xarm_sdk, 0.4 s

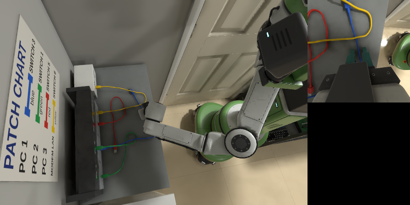R 737 107 16, 18 -34 -92, -88 -48 0, 25. Base. Camera 779 457 919, -9 -41 -91, -99 -4 12
arm.set_servo_cartesian([736.9, 106.6, 16.5, 179.8, -22.4, -61.5])
arm.set_gripper_position(222)
base.move(0.0, 0.0, 0.0)

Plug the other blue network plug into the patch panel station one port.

arm.set_servo_cartesian([737.1, 106.7, 16.3, 179.8, -22.4, -61.5])
arm.set_gripper_position(0)
base.move(-0.1, 0.0, 0.0)
